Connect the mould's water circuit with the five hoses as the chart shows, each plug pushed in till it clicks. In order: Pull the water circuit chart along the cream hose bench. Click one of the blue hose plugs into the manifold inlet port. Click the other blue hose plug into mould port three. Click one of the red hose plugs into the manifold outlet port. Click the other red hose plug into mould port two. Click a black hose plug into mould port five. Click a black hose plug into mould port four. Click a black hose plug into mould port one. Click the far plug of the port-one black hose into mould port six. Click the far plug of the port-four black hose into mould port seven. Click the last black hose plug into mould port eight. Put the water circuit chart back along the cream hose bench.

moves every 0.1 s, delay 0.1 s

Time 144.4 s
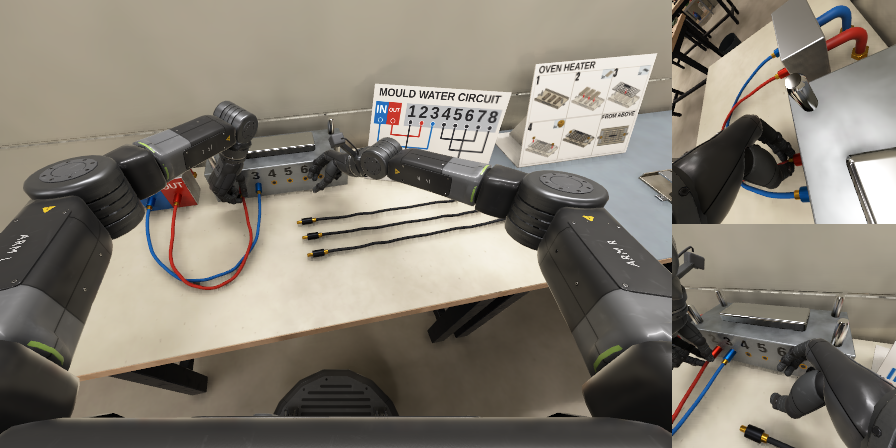C553 R479625380439578488480499598033t514523625i524571625m506572625r490540566l479539560e572573310 L427635375524596513583473548004t514466624i524449626m507446627r490459560l478460554e411567309 E500552

L503502508t503481494i497510496l501500500
L503500508
Lt504479493i497511496m499515493
L501499507
Lt504478492i497513495m499516492r500499499
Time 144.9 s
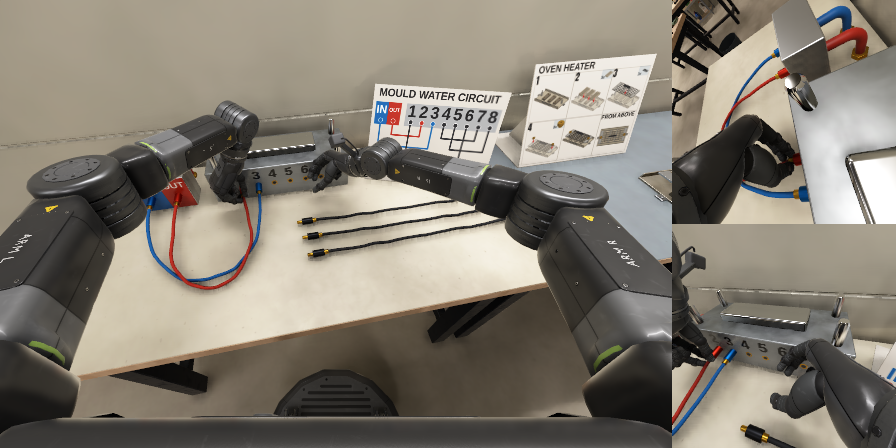C553 R479625380439578488480499598033t514523625i524571625m506572625r490540566l479539560e572573310 L428635375523596513583473548004t513465624i523448626m506445628r490459561l479460555e412567310 E500552

L500501506t504476491i497514494m499517491
L501501503
L503500499t506474490i497515494m501518490l500500499
L503500499t503472489
Lt503471488i493515493m495519490r500500499
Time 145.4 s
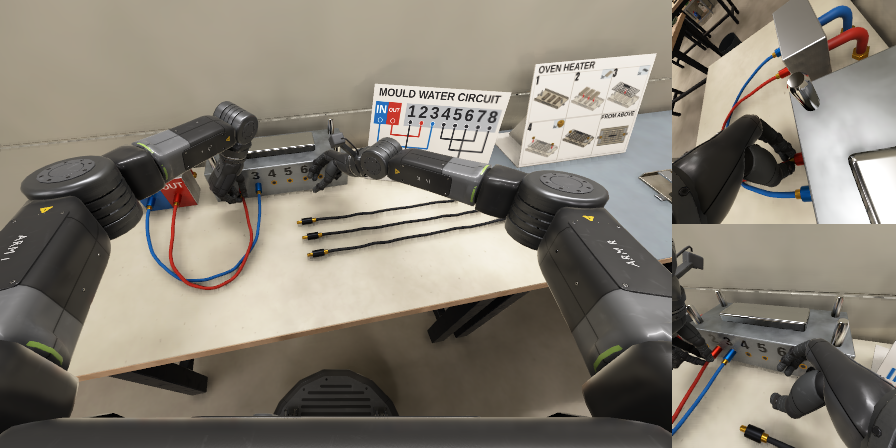C553 R479625380439578488480499598033t514523625i524571625m506572625r490540566l479539560e572573309 L427635374523596514583473548003t515465625i526449626m510446628r490458560l479460555e410567309 E500552

L503499501t504473489i492512494m496516491
Lt503484495i495503498m498507495r500500502l500500502
Lt502497499i499492500m499496497r500502504l501502503
Lt502502500i501492500m499492498r500503504l501502504
Lt502504500i501489500m499493498r500502503
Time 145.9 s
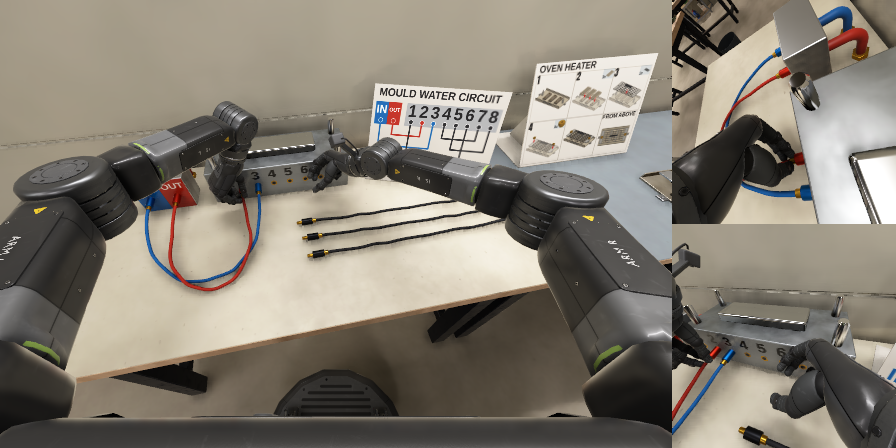C553 R479625379439578488480500598033t514523625i524571625m506572625r490540566l479539560e572573308 L428634374523596514583473548004t513465624i523448625m507444627r490459561l479460556e409566307 E500552

Lt502504500i500491500m499495499r500500502l500500502
L500499499i500496500m500498500
Lm500501500r500499501
Lt500505500i500496500m500496500r500499501l500500501
Lt500506500i500495500m500495500
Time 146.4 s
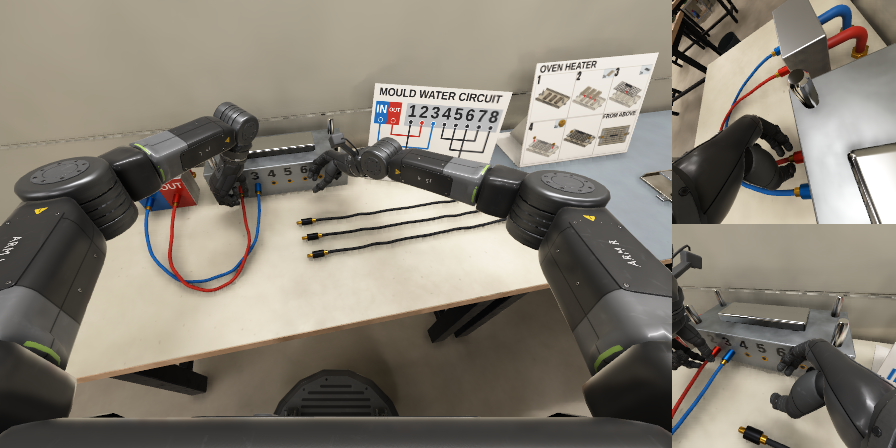C553 R479625379439578488480500598033t514523625i524571625m506572625r490540566l479539560e572573308 L428635373524596514583473548016t515468624i524437625m506437625r490460565l479461559e409567307 E500552

hold
hold
hold
hold
L500497499
L500493499
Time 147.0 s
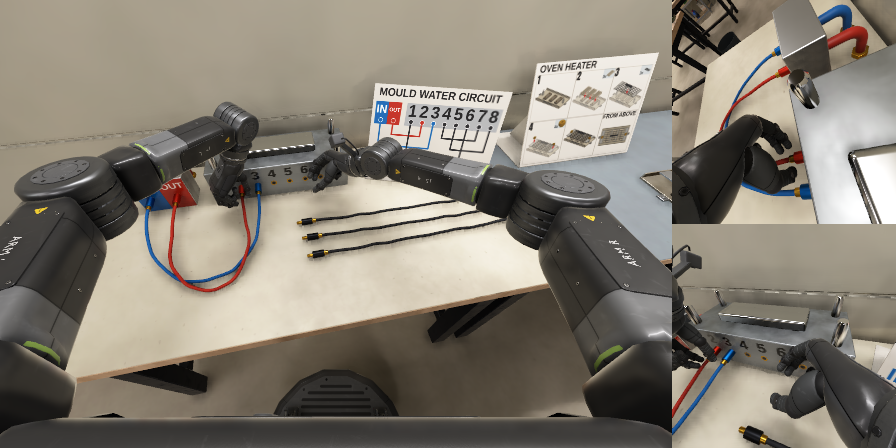C553 R479625379439578488480500598033t514523625i524571625m506572625r490540566l479539560e572573308 L428635374524596514583472548027t515474624i524432625m506432625r490460566l479461560e409567307 E500552

L500487500
L501479501
L501479501
L501487500
hold
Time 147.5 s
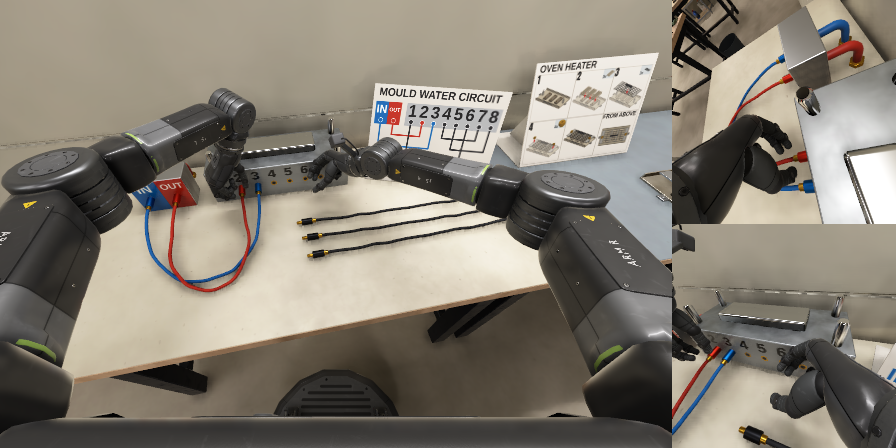C553 R479625379439578488480500598033t514523625i524571625m506572625r490540566l479539560e572573308 L428628374524596514583472548027t515474624i524432625m506432625r490460566l479461560e408563308 E500552

hold
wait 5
R502499491 L501495497t500501500i500499500m500499500
R504499482 L501490494t500502500i500498500m500498500
R506498471 L501479492
R506497466 L502471492
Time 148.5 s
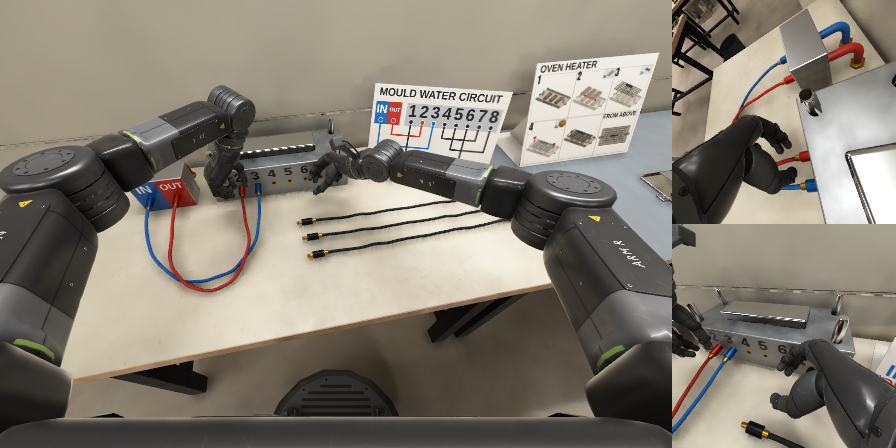C553 R480625376439578488480500598033t514523625i524571625m506572625r490540566l479539560e575573307 L428626373523596514583472548028t515475624i524431625m506432625r490460566l479461560e407562307 E500552

R505498470 L502464495
R504499479 L502465497e499478501
R502499489 L501470499e501478502
L500480499e500483500
L500490498
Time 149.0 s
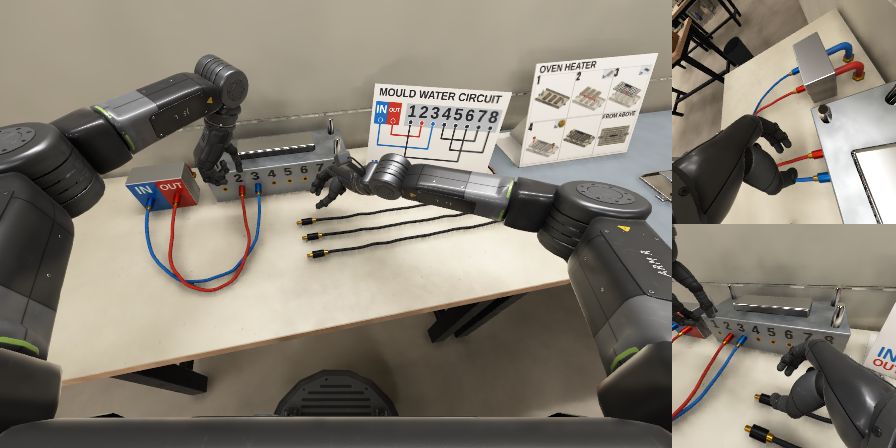C553 R482625365439578488480499598033t514523625i524571625m506572625r490540566l479539560e583574304 L429611372523596515583472548030t515476624i524430625m506430625r490460566l479461560e404554307 E500552

hold
hold
hold
B500499500
B503493500
